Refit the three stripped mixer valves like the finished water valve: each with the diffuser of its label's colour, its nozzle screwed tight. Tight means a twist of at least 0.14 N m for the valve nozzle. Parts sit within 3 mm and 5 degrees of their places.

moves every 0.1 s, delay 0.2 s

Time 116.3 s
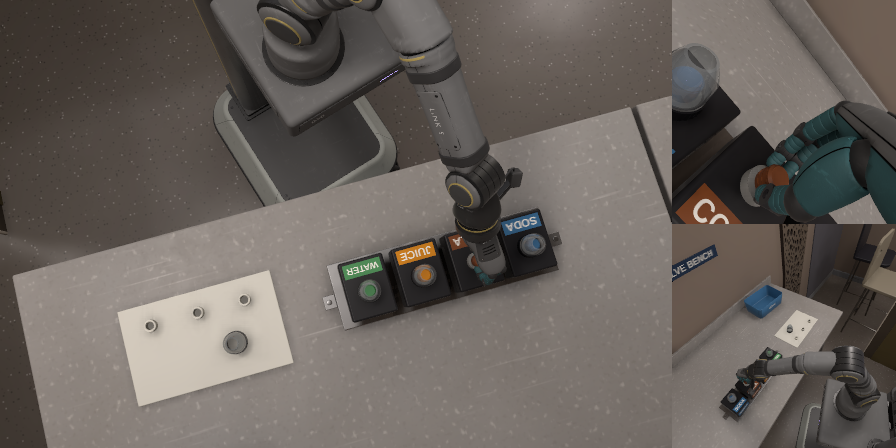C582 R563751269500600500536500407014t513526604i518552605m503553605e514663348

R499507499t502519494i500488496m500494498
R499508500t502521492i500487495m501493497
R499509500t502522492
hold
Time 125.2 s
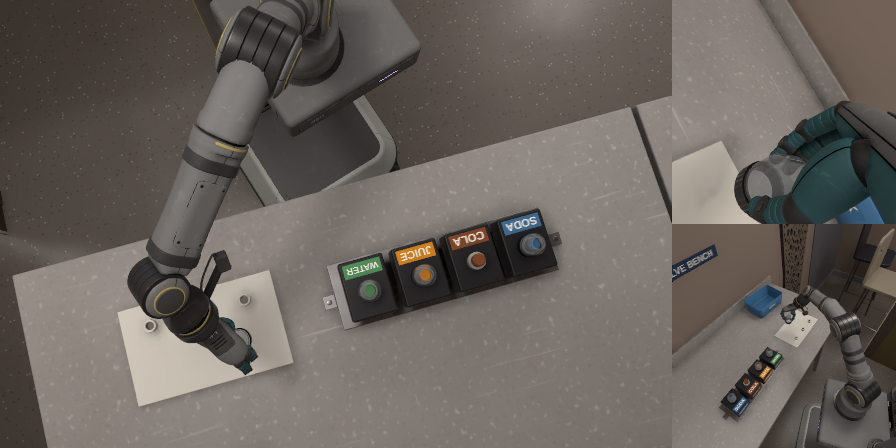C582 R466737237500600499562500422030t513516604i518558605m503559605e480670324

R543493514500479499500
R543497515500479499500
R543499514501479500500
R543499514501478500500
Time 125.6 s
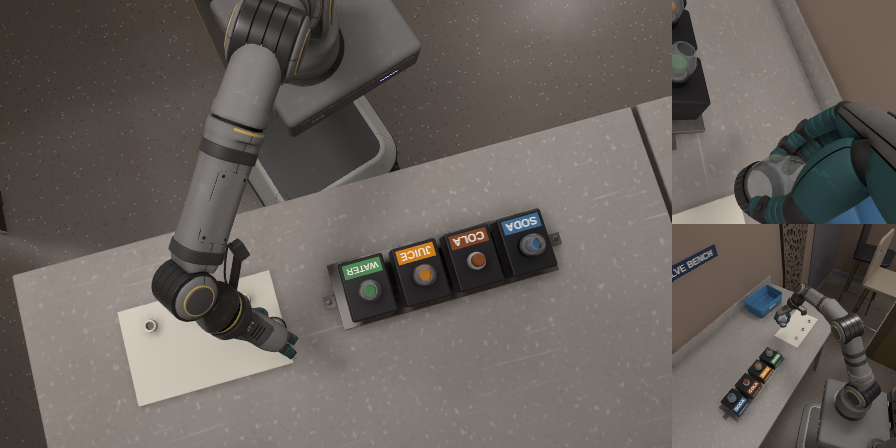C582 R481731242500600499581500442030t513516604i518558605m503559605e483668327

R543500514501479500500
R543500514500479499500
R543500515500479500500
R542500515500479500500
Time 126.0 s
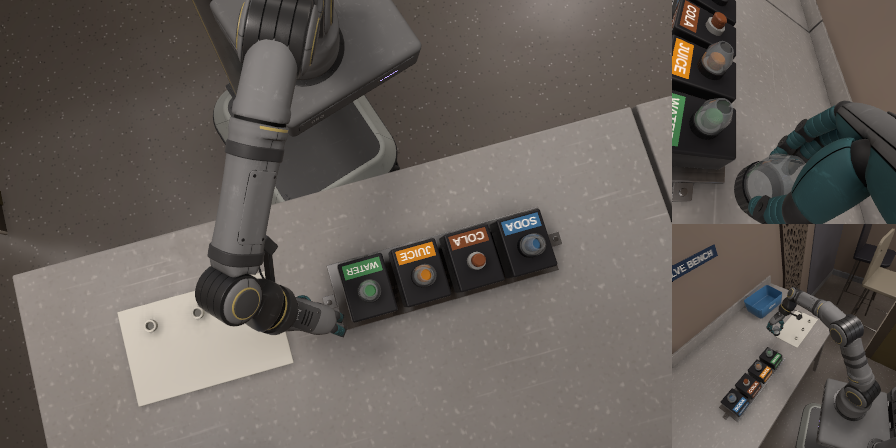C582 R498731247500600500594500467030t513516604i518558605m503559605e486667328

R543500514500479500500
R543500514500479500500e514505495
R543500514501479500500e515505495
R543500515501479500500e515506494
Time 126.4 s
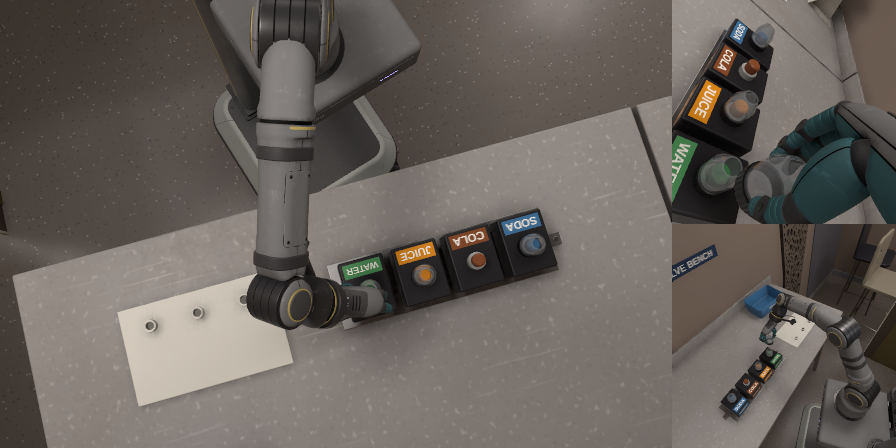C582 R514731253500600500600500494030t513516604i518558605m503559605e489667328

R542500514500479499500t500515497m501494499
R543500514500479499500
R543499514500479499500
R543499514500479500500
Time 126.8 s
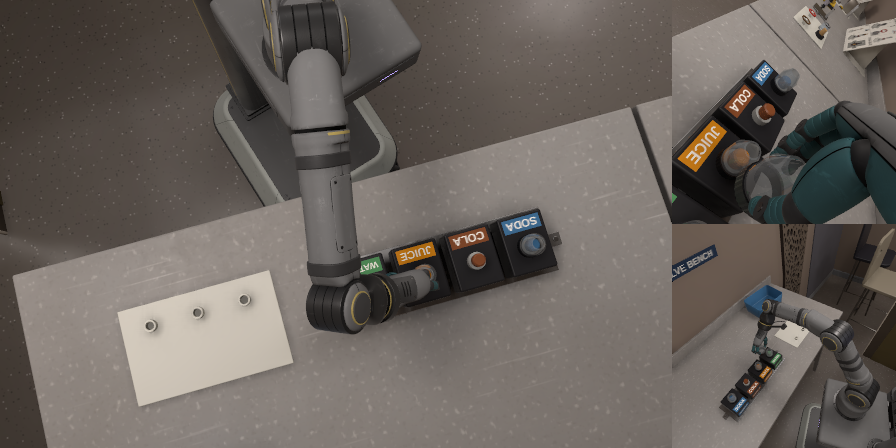C582 R530731259500600500598500521030t513516604i518558605m503559605e495669326

R543501515500479500500
R544503515500480500500
R543508514500483499500
R537516513500488499500
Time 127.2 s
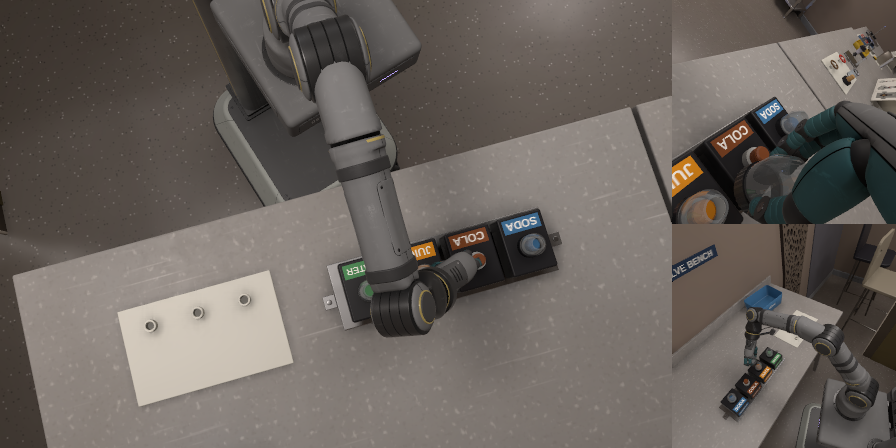C582 R547731264500600500588500548030t512516604i518558605m503559606e501673322

R527522509500493500500
R515523505
R506517502
R501509501
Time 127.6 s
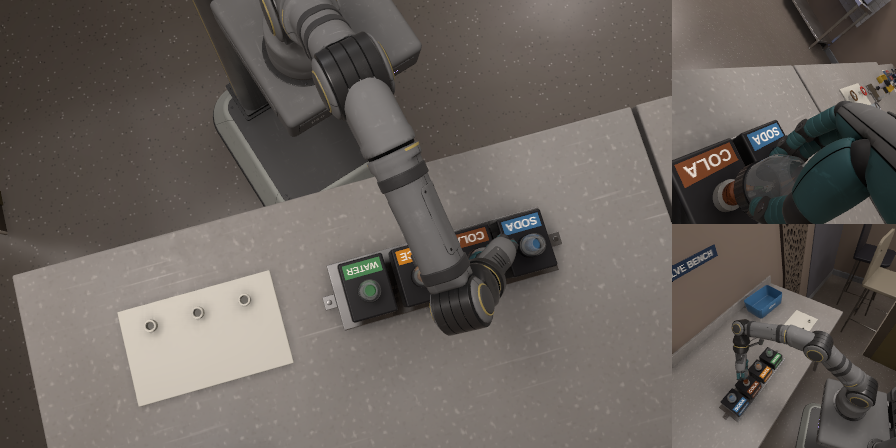C582 R561736269500600500578500562030t512516604i518558605m503559606e508679320

hold
hold
hold
hold
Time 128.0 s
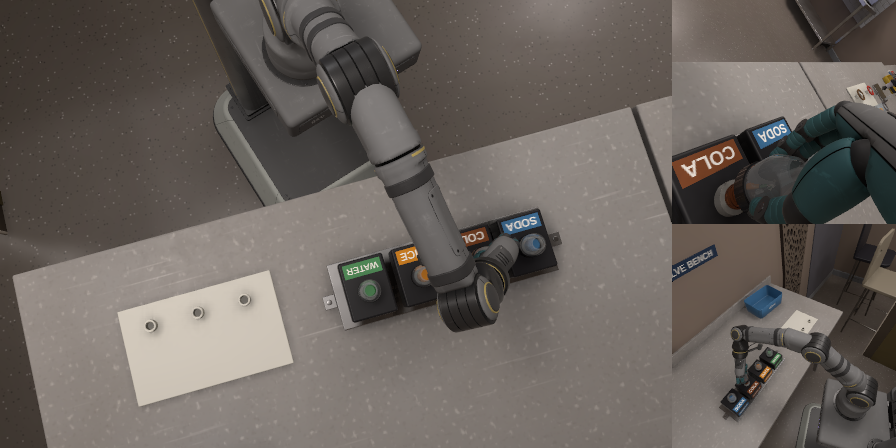C582 R563741270500600500578500563030t512516604i518558605m503559606e509680319

hold
R499499499
hold
hold
R499500500
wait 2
R499504500t502515498
R499508501
R499512501
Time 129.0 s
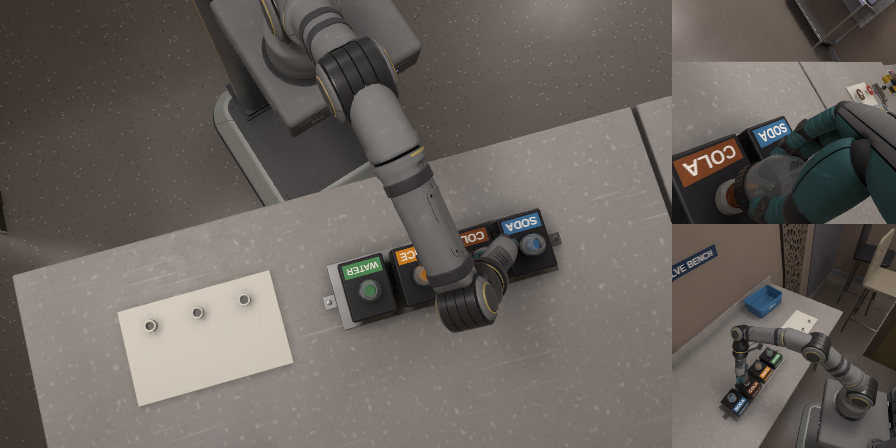C582 R562741270500600500578500563030t512516604i518558605m503559606e509680319

R499513500
R499513500
R499511500
R500509500
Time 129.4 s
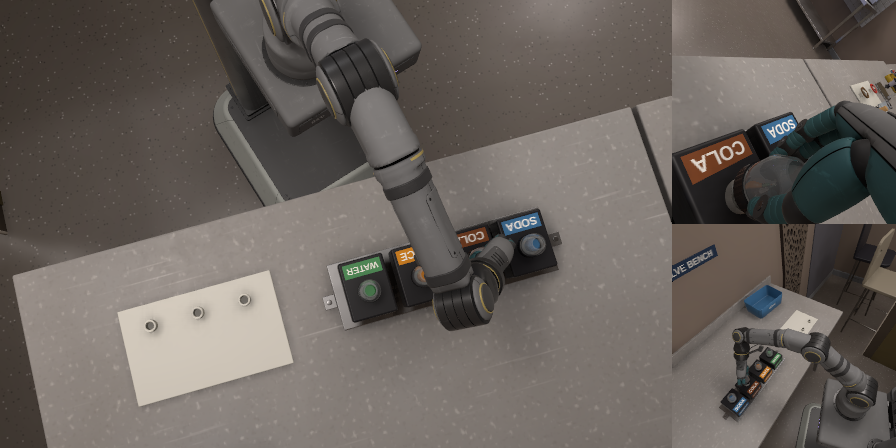C582 R562746270500600500578500563030t513516605i518558605m503558606e509681319

R500508500
R500507500
R499505500
hold
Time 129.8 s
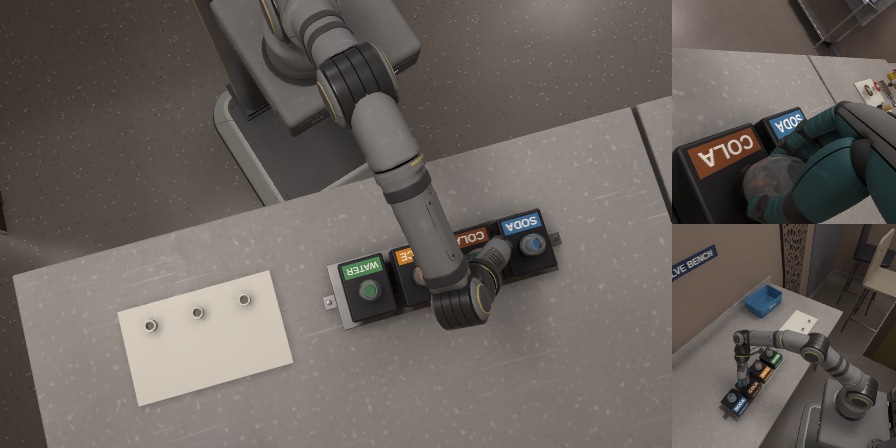C582 R562749270500600500578500563030t513516605i518558605m503558606e509682318

R499501500
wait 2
R499501500500515500500t501517496i499489497m500493498
R500501500500531500500t501518496
R500501500500548500500e491467530
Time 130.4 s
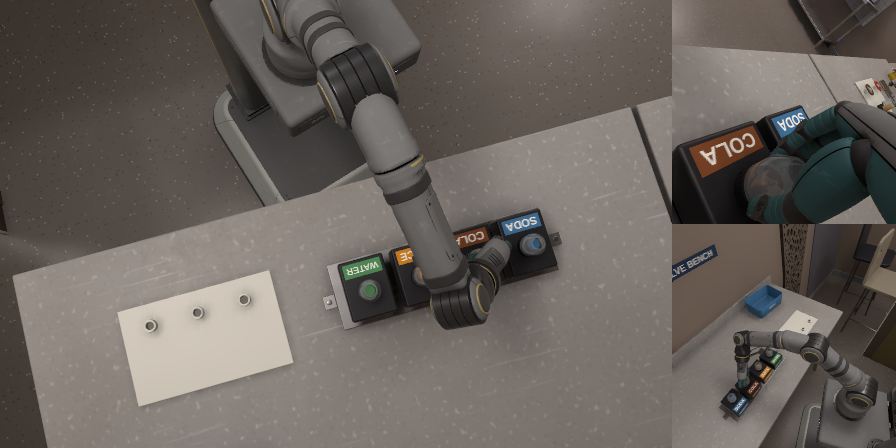C582 R562750270500600500578500563030t513516605i518558605m503559606e509682318

R500501499500557500500t502518496
R500501499500562500500
R499501499500563500500
R498501499500560500500
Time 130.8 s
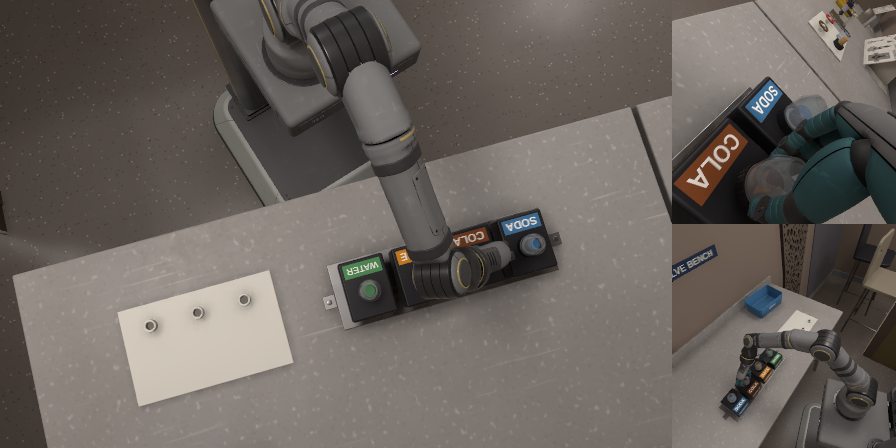C582 R563750270500600500599500515030t512516605i518558605m503558606e506671327

R498502499500556500500
R498502500500552500500
R498502500500547500500
R498502500500544500500t502515496i499487496m501491497
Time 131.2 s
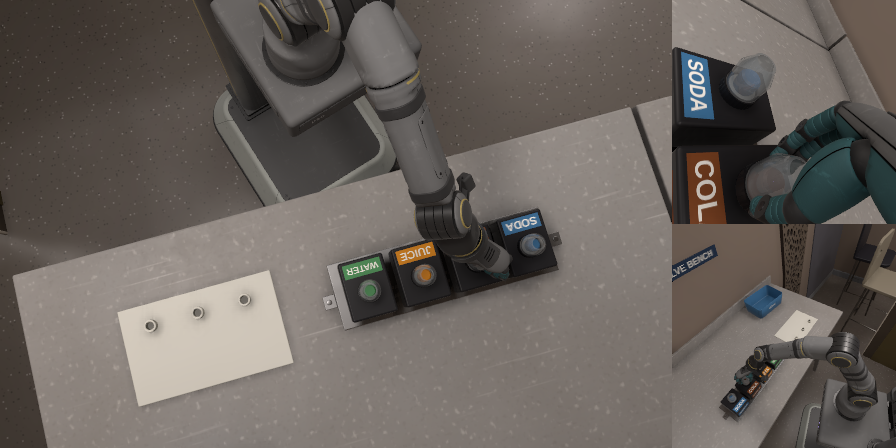C582 R563750269499600500581501441030t512517604i518559606m503559606e507663341

R498503500500547501500
R498502500500555501500
R498501500499561501500
R498500500499564501500
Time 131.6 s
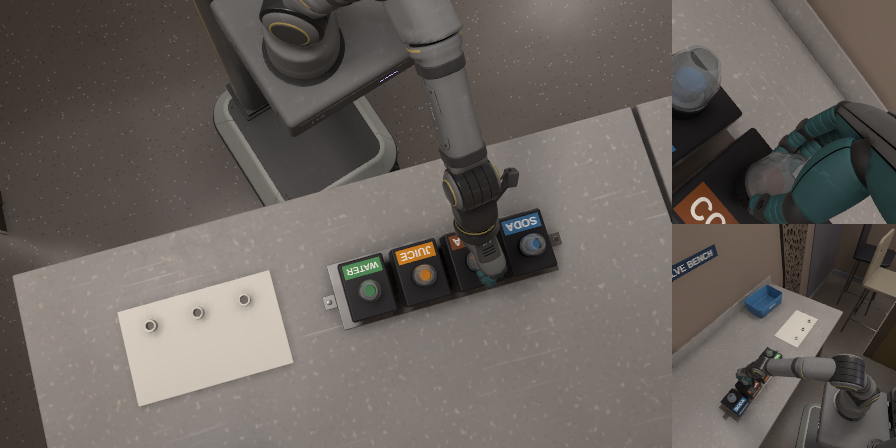C582 R562751269501600501533501406029t514517604i518559605m503559605e521666354

R498500501499564501500t499516497m501493498
R499500501500564501500
R499501501500559501500
R498501501500550501500t498515497i499488497
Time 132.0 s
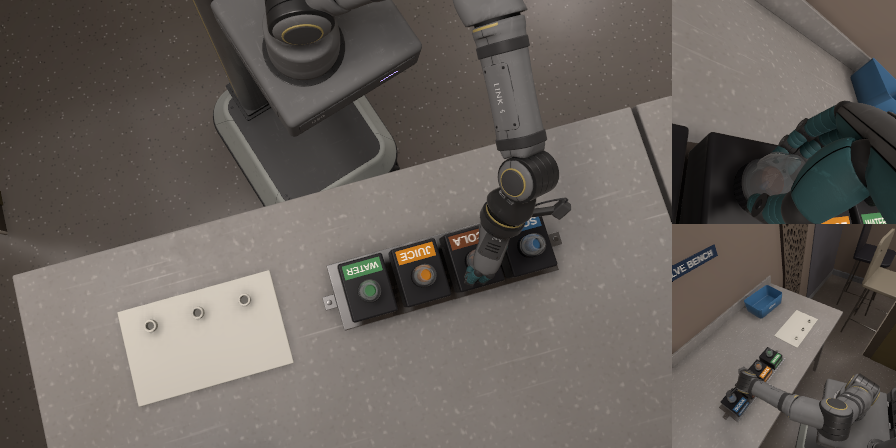C582 R562750269501600500455501411030t515517604i518559605m504559605e543685364

R498501502500535501500t499507499i500494499m500496499
R499501501501518500500t501500500i500501500m499500500
R499500501501498500500t501499500m500501500
R500500501500480500500t500499500i499502500m500502500
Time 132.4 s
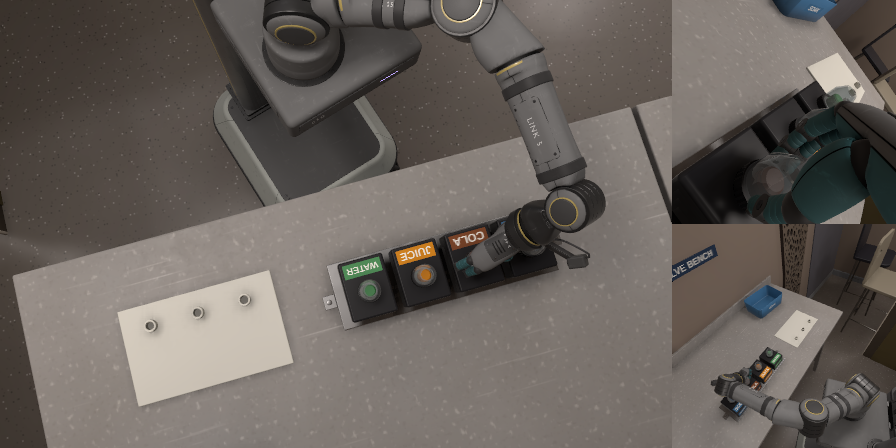C582 R562750269500600499409500458030t514516605i518559605m504559605e548699352

R500500501500462500500t500498500i500502500m500503500
R500500500500448499500t499497500i500503500m500504500
R500499500500440500500t499494500i500508500m500508500e481457534
R500500500500436500500t498496500i500507500
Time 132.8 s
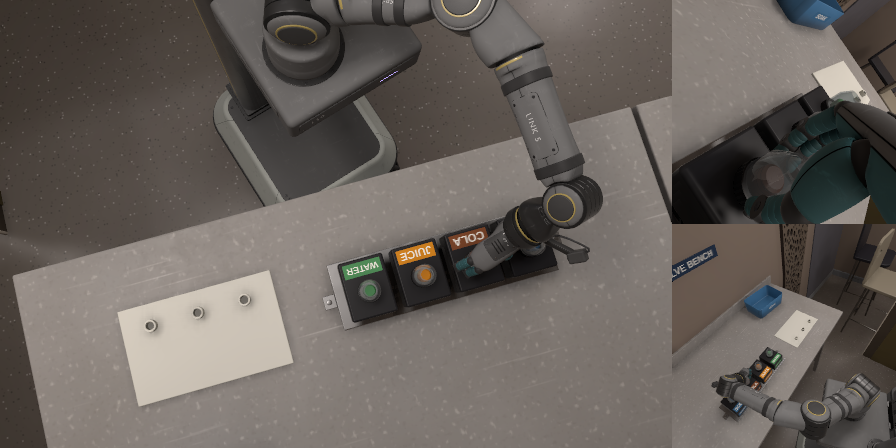C582 R562751269500600500418500442035t515514605i518562605m504561605e547696357

R500501500500435500500i500504500
R499502501500435500500t499500500
R500500501500440499500
R501497501499447499500e439466459
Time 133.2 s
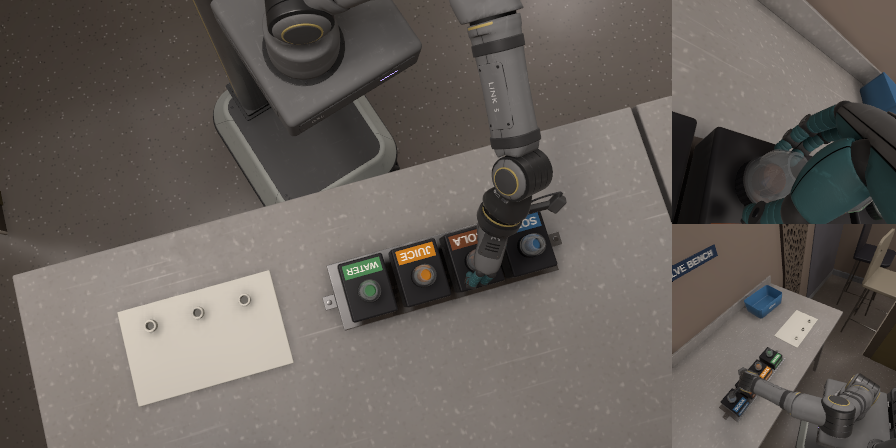C582 R562751269500600501484501401046t513510605i518569605m504569605e537678364

R501495500498453499500e449481463
R500496500499454499500e457491465
R500497500499452499500e466498466
R500496499499449498500
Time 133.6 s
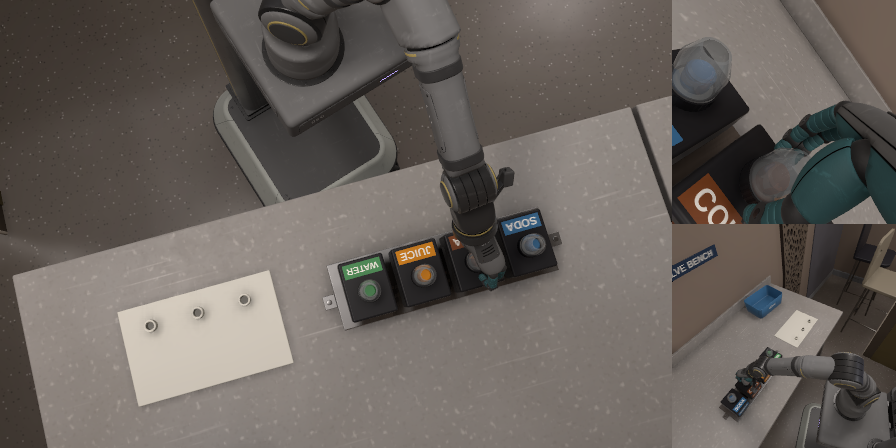C582 R562752270499600501552502414046t513510605i518569605m504569605e516664349

R501497500499444498500
R500498500500440498500
R500499500500437499500
R499499500500437499500t500504500i500497500m500496500
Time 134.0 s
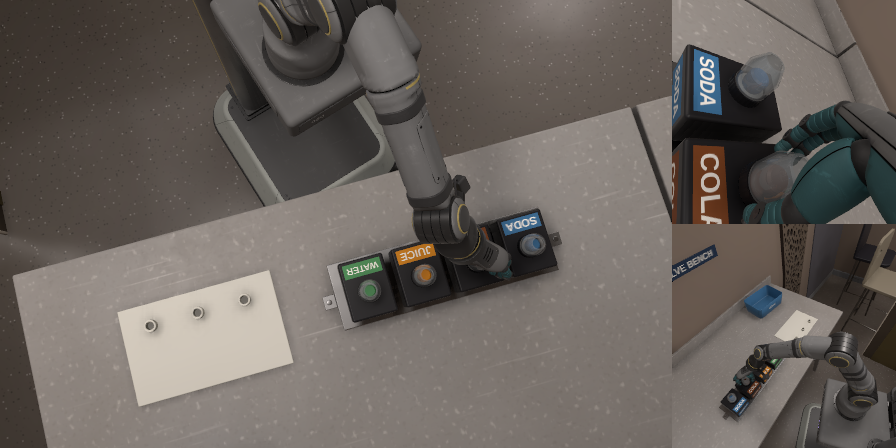C582 R562751270499600500593501463046t513510605i518569605m504569605e506665337

R498500500500442499500t500505500i500495500m500495500
R498500499500452499500i500495500m500495500
R499500499500471500500t499505500i500495500m500495500
R500500500500487500500t499504500i500495500m500495500
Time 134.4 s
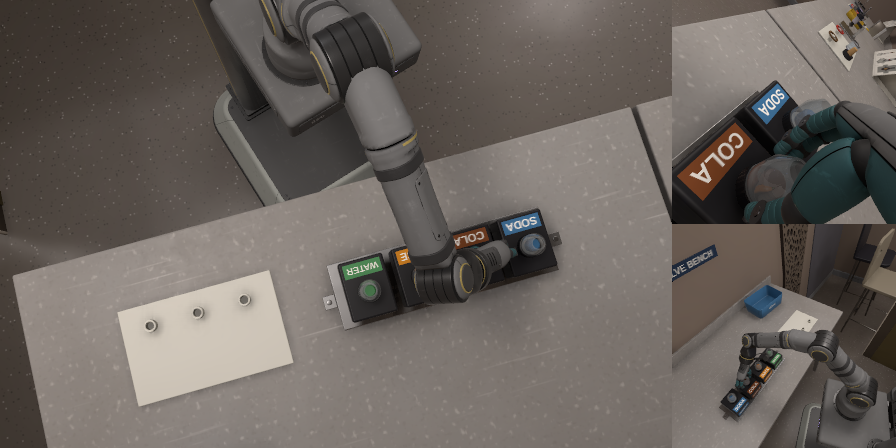C582 R562750270500600500592500540041t513512605i518566605m504566606e507676322

R500500501t499499500i500495500m500495500
Ri500495500m500494500
Rt500502500i500499500m500499500
Rt500510498i500497499m500499499
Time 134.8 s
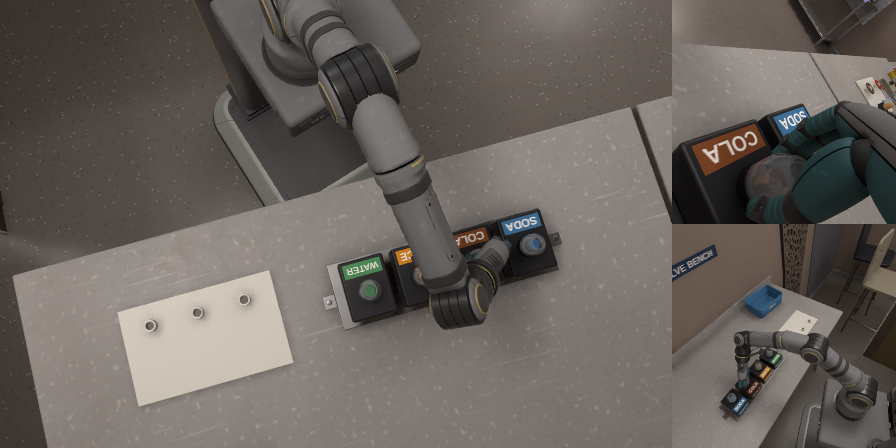C582 R562751270500600500578500563033t513515605i518560605m504561606e509682318

Rt501517497i500494498m500498498
R500500500500509500500t501519496i500490498m500495498
R500500500500524500500
R501499500500540500500t500512498i499493499
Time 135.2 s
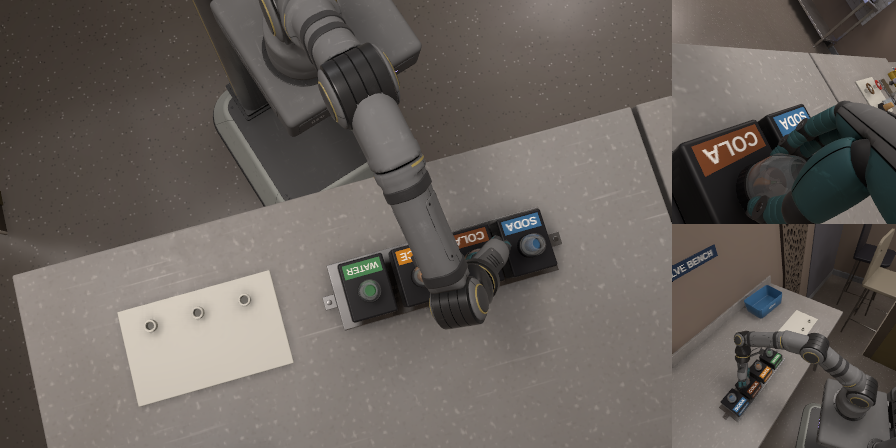C582 R562751270500600500578500563031t513516604i518559605m504560605e509682318

R501499499500553500500m500496499
R501500499500560500500t501513497i499493498
R500500499500563500500t501515497i500492498m500495499
R499500499500560500500t502517496i500491497
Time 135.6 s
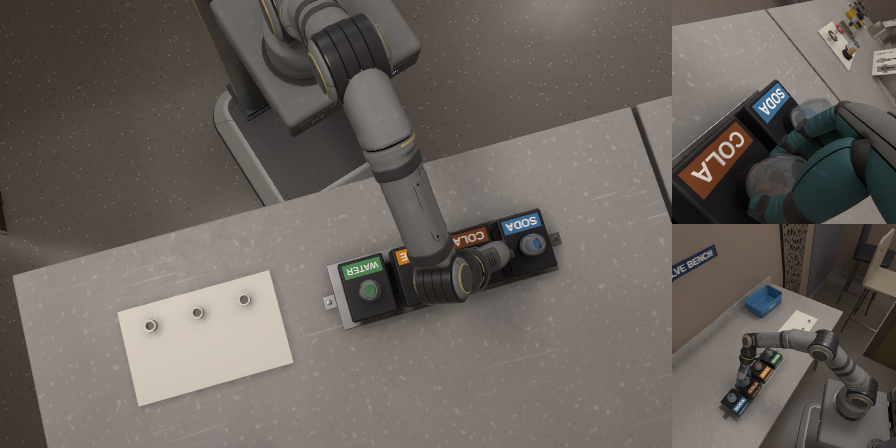C582 R562751270500600500597500522030t513516605i518559605m503559605e506673325

R499500499500557500500t502517496m500494498
R499501499499553501500i499490497
R499501499499548501500m500492498
R499501499499544500500
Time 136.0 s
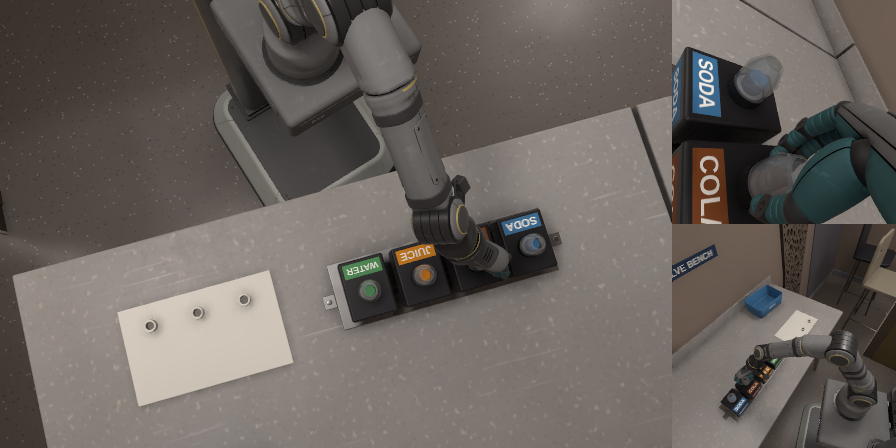C582 R562751270500600501584501446030t512518604i518559605m503560605e506663339

R498501499500544501500
R497501498500551502500
R498500498500558502500
R498499499499562502500
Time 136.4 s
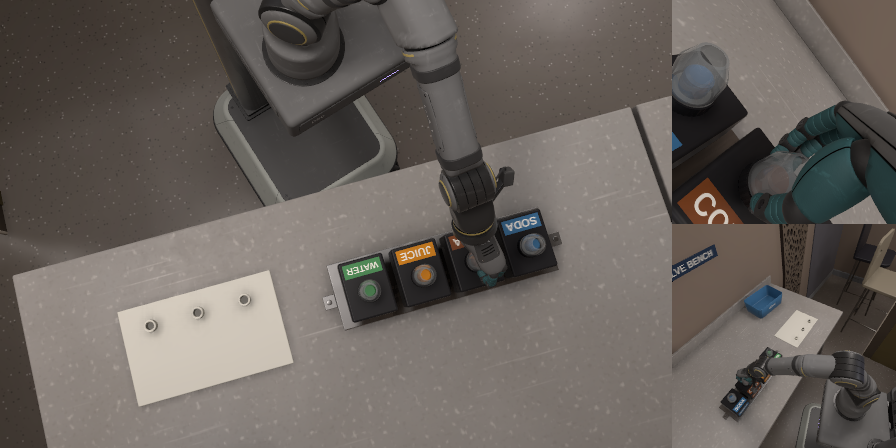C582 R563751269501600501538501407030t513518604i518560605m503561605e519665352

R498499499499563502500
R498499500499563502500
R498499500499561502500
R497500501500554501500t498515497
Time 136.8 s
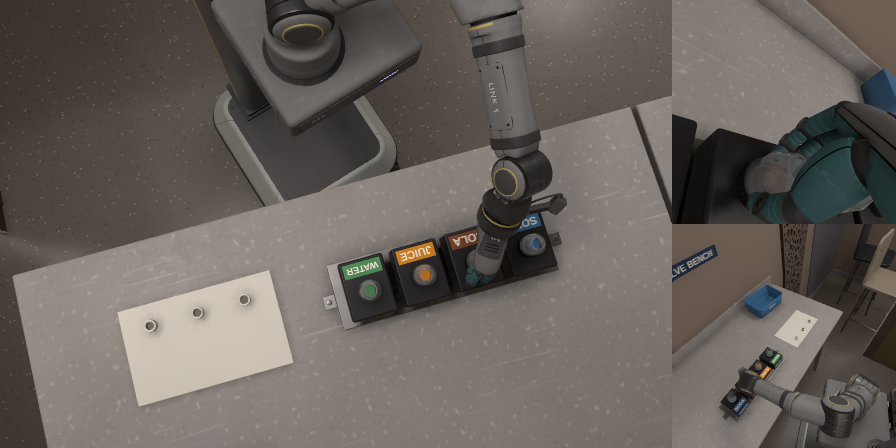C582 R562751269501600501462501407030t515518604i518560605m503560605e542683364

R497500501500542501500t499510498i499492499m501496499
R498499501501525501500t500503500i500498500m500499500
R498499501501507500500t500500499i500501500m500501500
R499499501501487500500t500499500i500502500m499502500
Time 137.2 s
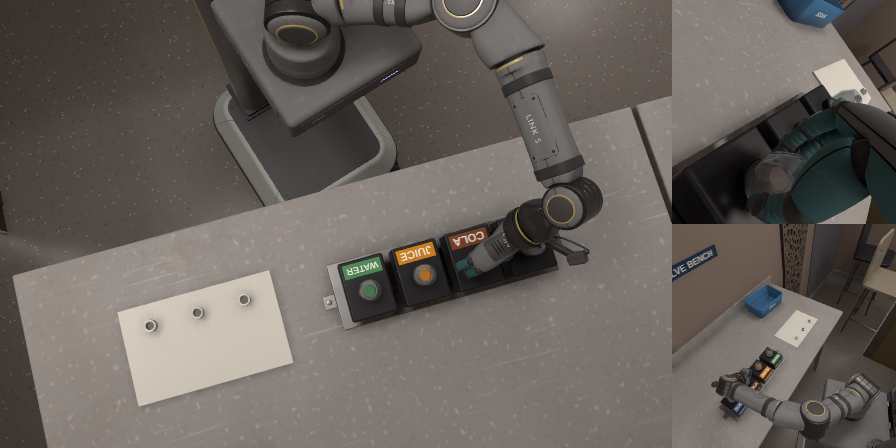C582 R562751269500600500411500455030t515517605i518559605m503559605e548698353

R500499501500469500500t500499500i500503500m500503500
R500499500500452500500t499499500i500503500m500503500
R500500500500442499500t499495500i500507500m500508500e485461540
R500500501500437500500t498496500
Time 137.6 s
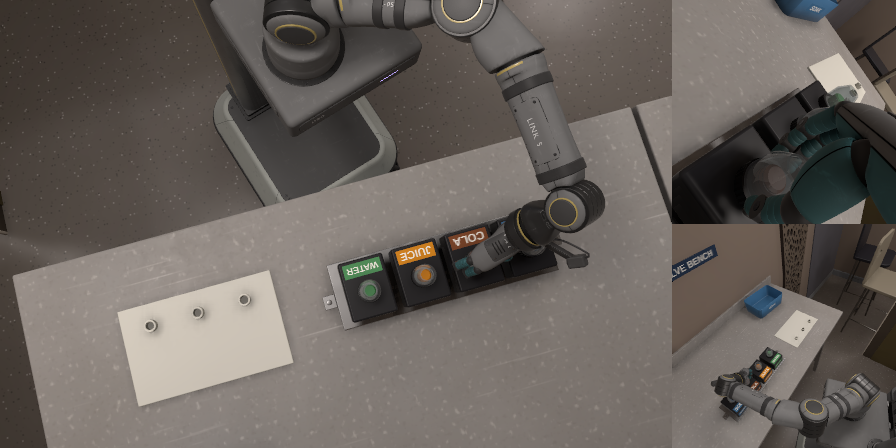C582 R562751269500600500415500448035t515514604i518562605m503561606e548697355

R500500501500436500500
R500501501500435500500
R500502501500438499500t499499500
R501499501499444499500
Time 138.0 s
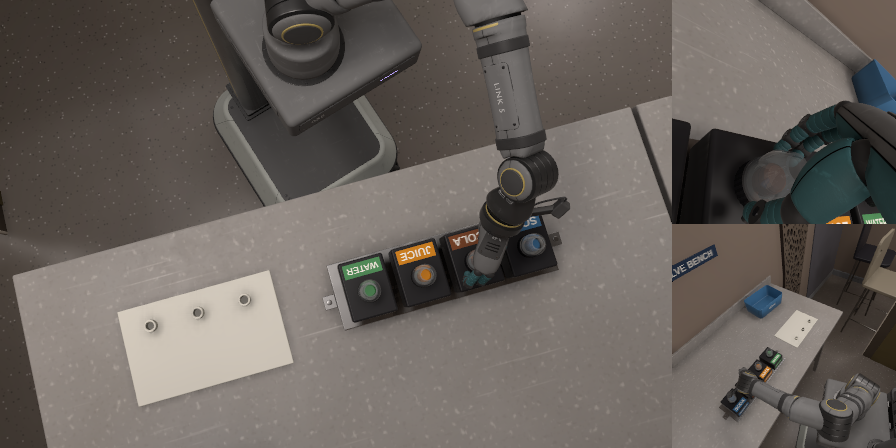C582 R562751269500600501475501403045t514511605i518568605m503569606e539680364

R501496501499450499500e443474460
R501495500499453499500e453487464
R501496500499453499500
R501496499499451498500
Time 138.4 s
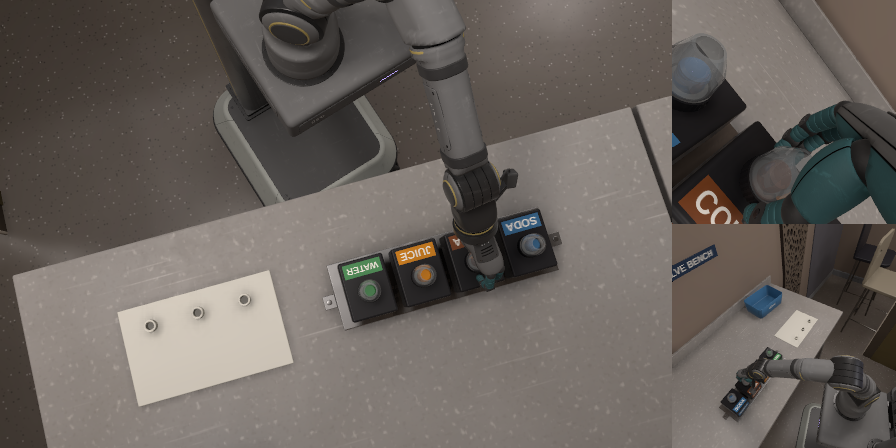C582 R562752269499600502546502411046t513510605i518569605m503569606e517664350

R501496500499446498500
R501497500500441498500
R501498500500437498500
R500499500500436499500t500501500i500499500m501498500
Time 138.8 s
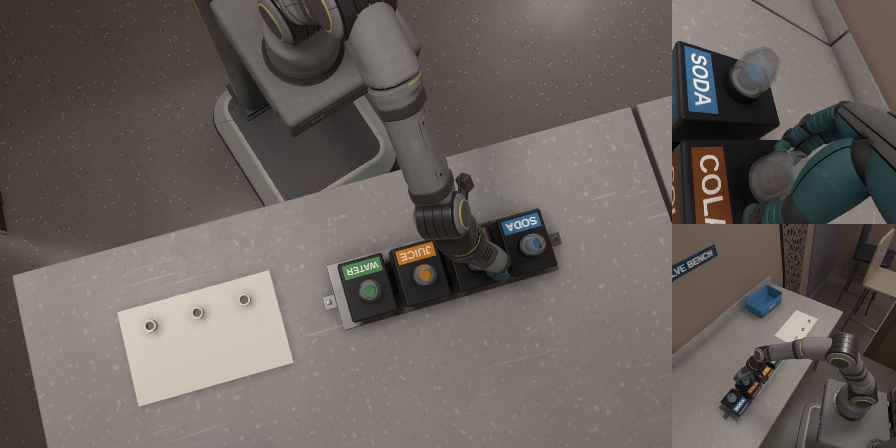C582 R562751270498600500590502456046t513510605i518569605m503569606e506664338

R499500500500440499500t500505500i500495500m501494500
R499500500500447499500
R499500500500464499500t500505500i500495500m500494500
R499500500500481500500t500504500i500495500m500494500
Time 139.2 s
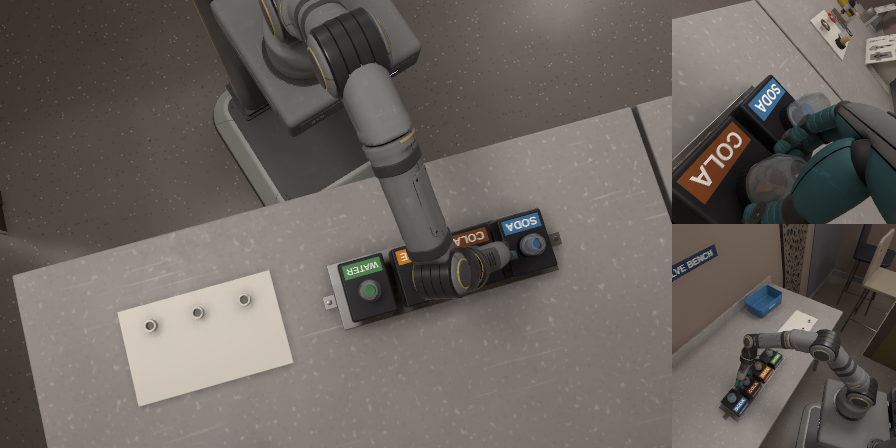C582 R562751270499600500594501534044t513511605i518567605m504567606e507675323

Rt500504500i500495500m500494500
Rt499499500i500495500m500494500
Ri500495500m500499499
Rt500502500i499499500m500498499
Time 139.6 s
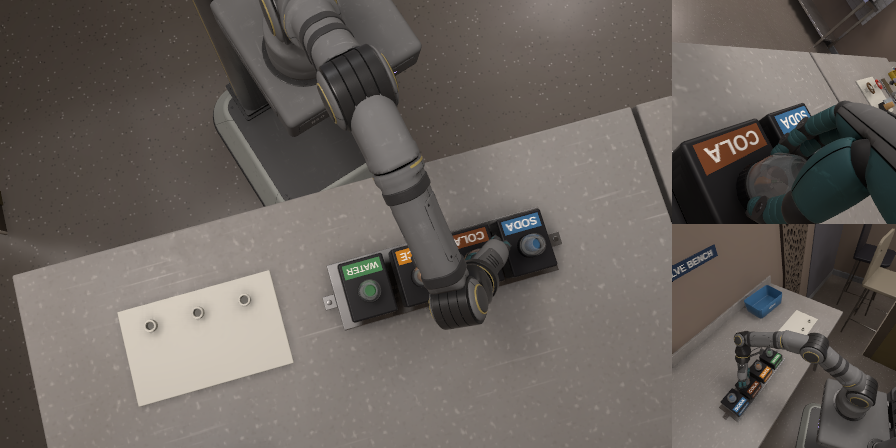C582 R562751270500600500578500563033t513515605i518561605m504561606e509682317

Rt500510498i499497499m500496498
R499499500500504500500t501515497i499494498m500495498
R500499500500517500500i500493498m500494498
R501499500500532500500t501512498
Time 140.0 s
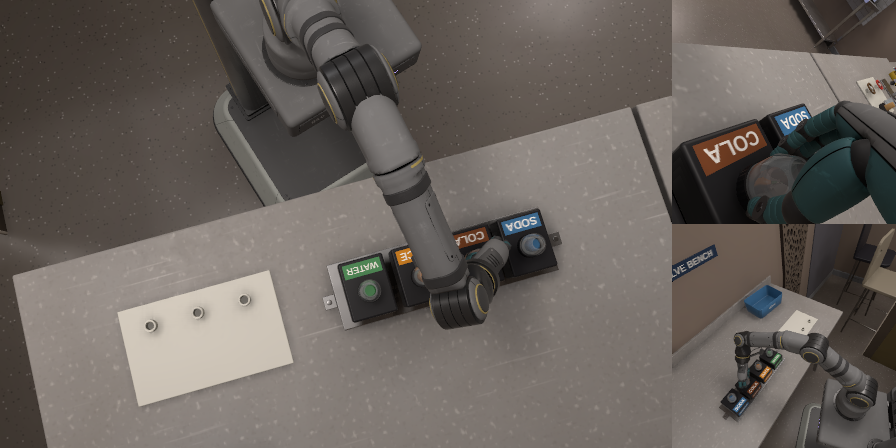C582 R562751270500600500578500563031t513516604i518559605m504560606e509682317

R501499500500547500500
R501499499500556499500
R500499499500560500500t501515497i499492498m500494498
R499500499500561500500t501516496i499491498m500493498
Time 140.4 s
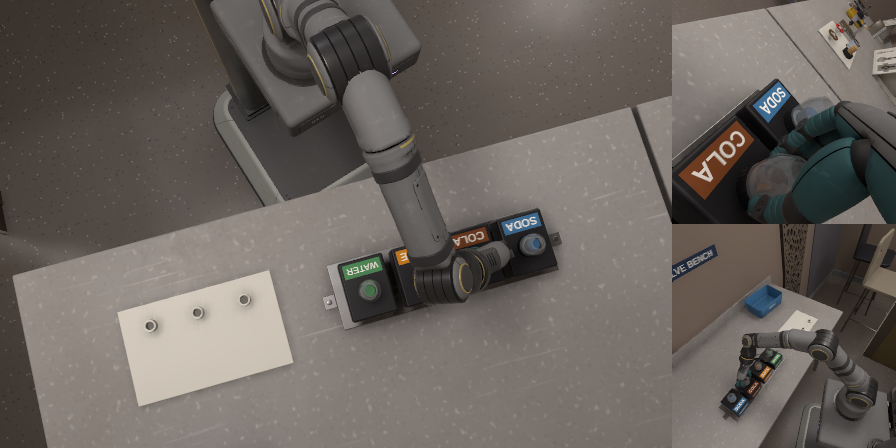C582 R562751270500600500598500522030t513516604i518558605m504559605e506675323

R499500499499559500500t501517496
R498500499499557501500
R498500499500551501500i500489498m500492498
R499500499500545500500t501515497i500488497m500491498
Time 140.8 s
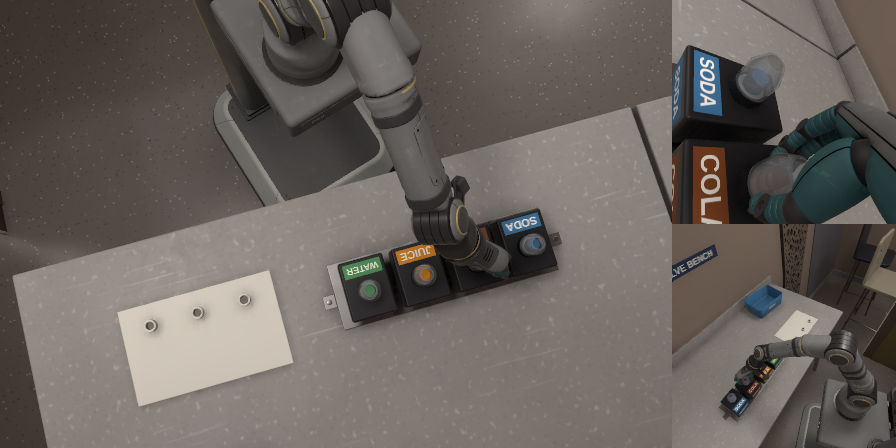C582 R563751270500600500584500447029t513518604i518559605m503560606e505664337

R498501499500543500500
R498502499500546501500
R498500499499550502500
R498499500498546502500
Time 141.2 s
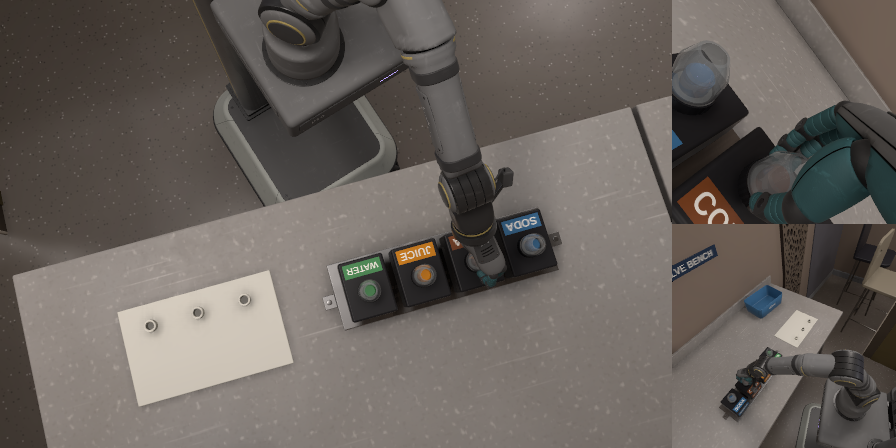C582 R563752269501600502539501408029t514518604i519559605m503561606e516664350

R498499500498539502500
R498499500500533502500
R498500500500530502500
R497500500500524502500
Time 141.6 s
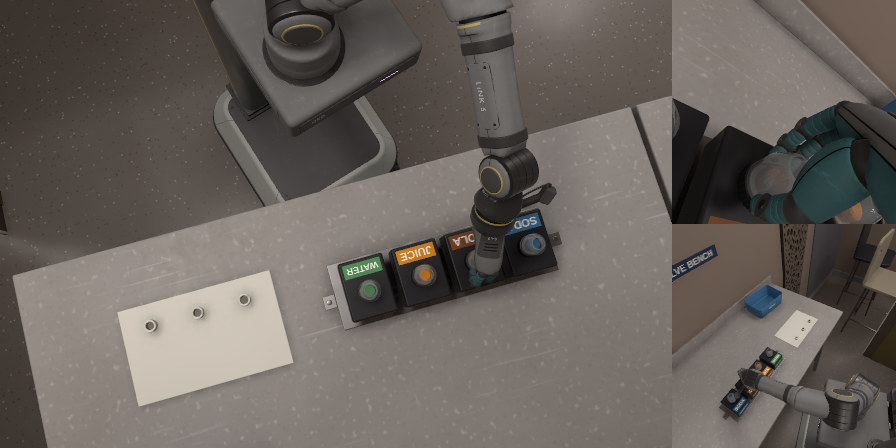C582 R563751269501600500483500401029t512518604i519559605m503560606e536676364

R497500501500517502500
R497500501501513501500
R499499500500500500500t506516496i497490497m501491497
hold
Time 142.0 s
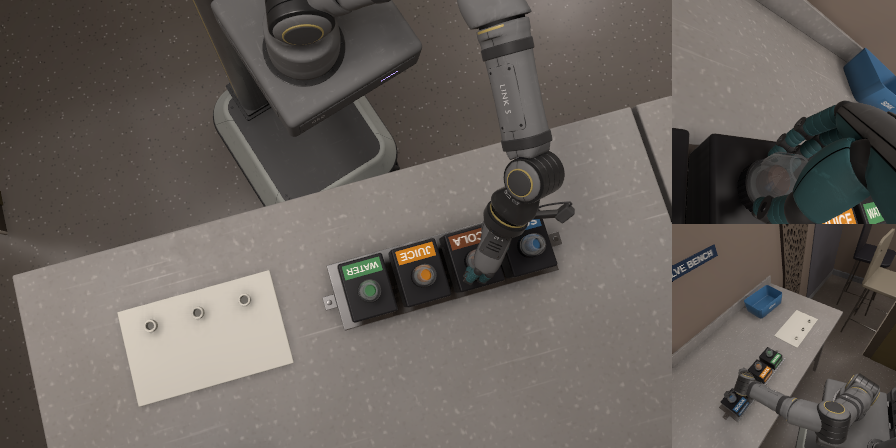C582 R563751269501600499456500410029t510518604i520558605m503560606e543685365

hold
hold
hold
R498499500500502501500t507516496
